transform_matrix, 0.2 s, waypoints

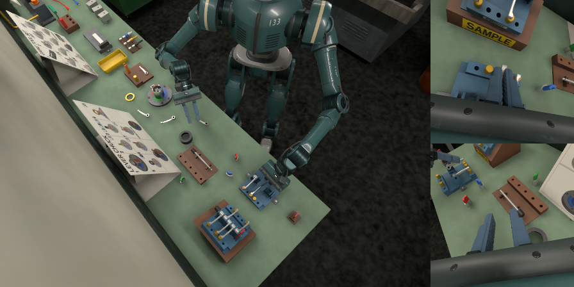R 502 -156 154, 67 47 -57, 57 -82 0, 24. L 686 162 70, 59 -52 -62, -48 -84 24, 4. Base. Camera 977 170 1062, -39 -20 -90, -32 94 -7
right matrix: 0.469 0.573 0.672 0.502 0.326 -0.820 0.471 -0.156 0.820 -0.002 -0.572 0.154; gripper: 0.024
left matrix: 0.650 -0.482 0.588 0.686 -0.157 -0.842 -0.516 0.162 0.744 0.243 -0.623 0.070; gripper: 0.004
base: 0.000 0.000 0.000

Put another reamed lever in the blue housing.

left matrix: 0.650 -0.482 0.588 0.686 -0.157 -0.842 -0.516 0.163 0.744 0.243 -0.623 0.067; gripper: 0.000
